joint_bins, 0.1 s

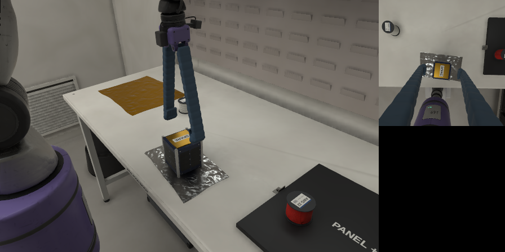R joints 8 14 132 0 34 -2, 484 -62 164, 0 0 -100, -10 -100 0, 147. Torso joints 194. Camera 64 -709 626, 48 70 -52, 80 -60 -6

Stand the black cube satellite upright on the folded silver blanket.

128 123 124 127 136 129 197 128
